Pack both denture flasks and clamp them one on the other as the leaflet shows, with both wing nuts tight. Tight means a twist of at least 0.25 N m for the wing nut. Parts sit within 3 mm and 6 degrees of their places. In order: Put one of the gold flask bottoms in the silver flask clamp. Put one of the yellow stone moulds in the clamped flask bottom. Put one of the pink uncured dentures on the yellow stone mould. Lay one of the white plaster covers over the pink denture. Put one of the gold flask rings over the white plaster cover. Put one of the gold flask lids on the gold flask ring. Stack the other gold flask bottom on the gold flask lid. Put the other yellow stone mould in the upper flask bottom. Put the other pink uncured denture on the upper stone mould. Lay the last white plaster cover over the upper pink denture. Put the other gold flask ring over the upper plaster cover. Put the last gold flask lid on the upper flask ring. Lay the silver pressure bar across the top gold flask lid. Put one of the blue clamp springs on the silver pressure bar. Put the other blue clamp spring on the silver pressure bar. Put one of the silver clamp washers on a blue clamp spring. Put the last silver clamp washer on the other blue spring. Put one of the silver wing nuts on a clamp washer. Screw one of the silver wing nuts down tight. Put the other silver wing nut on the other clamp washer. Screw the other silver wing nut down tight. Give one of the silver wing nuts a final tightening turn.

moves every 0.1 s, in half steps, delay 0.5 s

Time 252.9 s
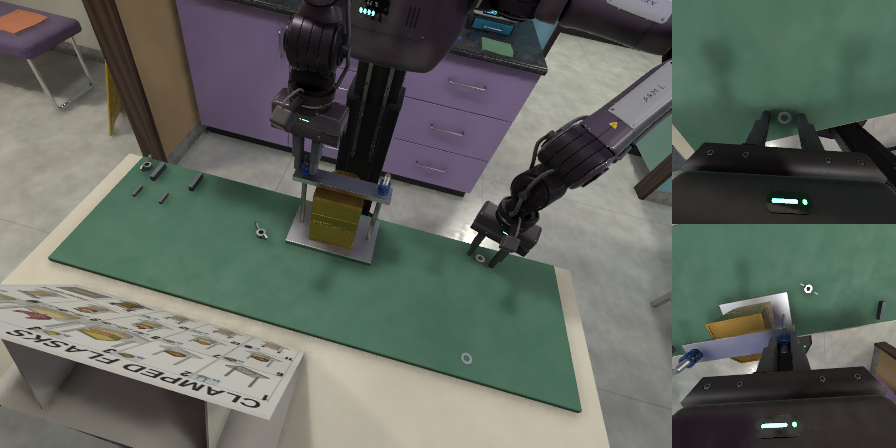C551 R501606367500600500406500533018e445506407 L598647353500600500418500557031e653543388

R499500502500500500514
hold
hold
hold
R499498502
hold
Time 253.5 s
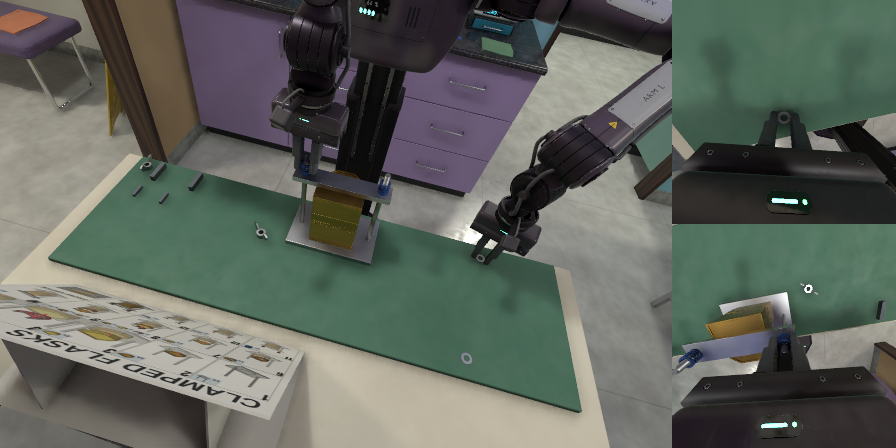C551 R501606367500600501406500533018e445506407 L598647353500600500418500557017e653543388

R499490502 L499492502
R499478502 L499478502
R497454505 L486458503
R495424505 L467436508
R468420514500498500495 L445420511
R428438526500496500500 L425412514
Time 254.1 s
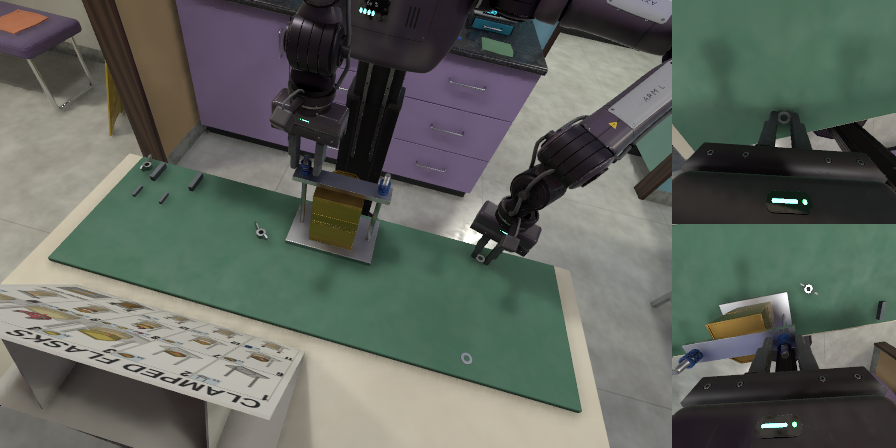C551 R501606367500600501406500533032e445506407 L598647353500600500418500557017e653543388

R397470535500494500500e438496575 L413410513e450448448
R387504542500492500505e434512576 L408408512e436418450
R387530544500492500500e434528567 L412408509e431404461
R393546541500494500500e438540560 L414410511e425404473
R398556539500494500500e446546558 L415412513e422406484
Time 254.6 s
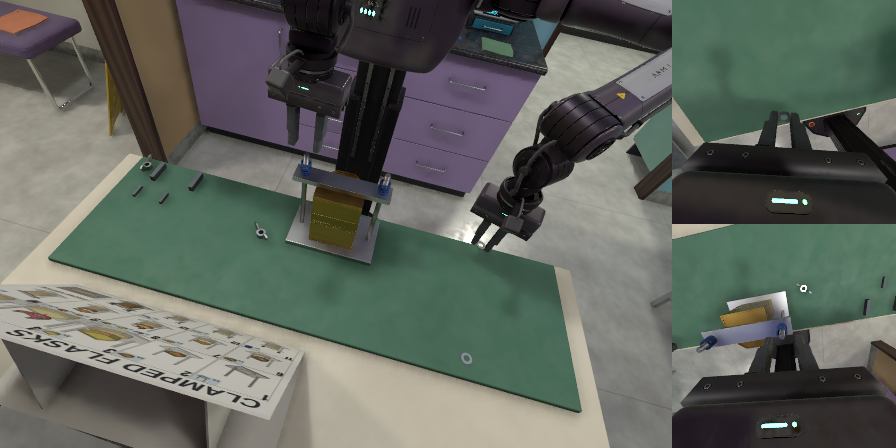C551 R498592368500600500405500532032e442500414 L591634354500600500418500557017e652539387

R401564541500492502500 L411416513e420416491
R401566541500492502500 L405426515e415440488
R400564539499494502500e459568559 L393442518e403444491
R400564537498494500500e462582563 L385462518e391454491
R400564537500494500500e472586562 L381480519e388476486
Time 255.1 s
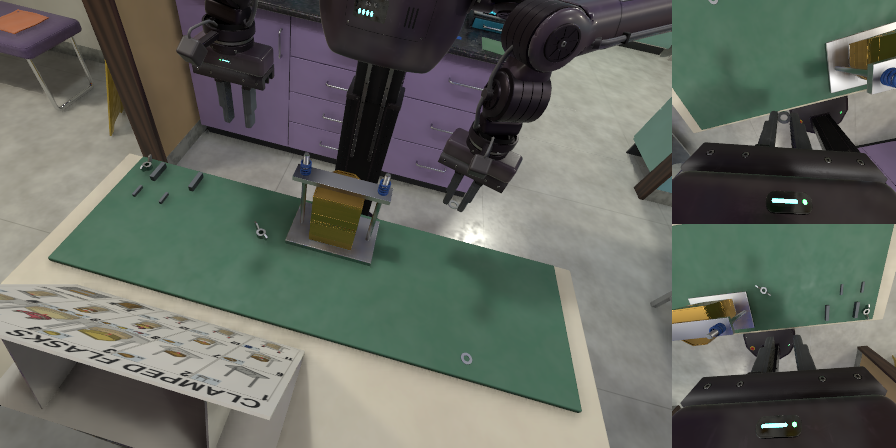C551 R468594379501600500403501526027e424505435 L567609357500600500418501557017e635518376

R402564536500492502500e481582558 L379492519e386494487
R404566536500492502500e490572554 L381498519e383502493
R412564536499494502500e497554546 L389500517e391506500
R422560533499494502500e502534533 L401500516e403510507
R446550523e501516512 L429506513
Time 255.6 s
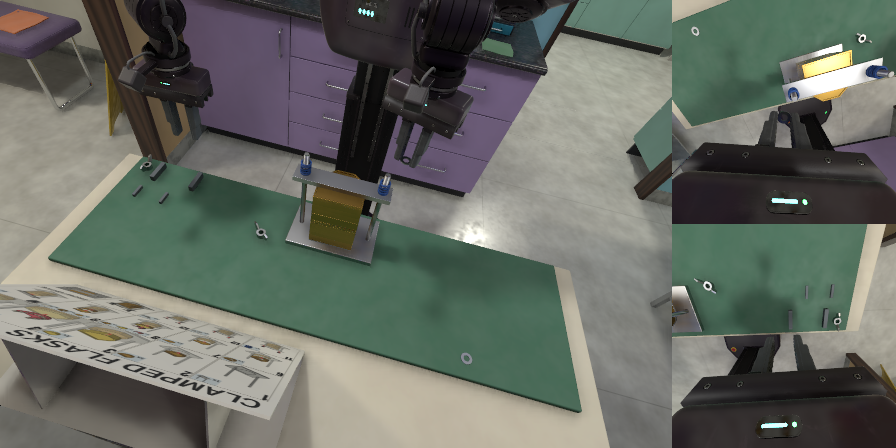C551 R440613389501600500402501519027e411524454 L538591361501600500417501556017e609499374

R476538510e499506496 L463516509
R496522501e499500488 L490520502
Re498500490 L502518500
L504514501
L503510503
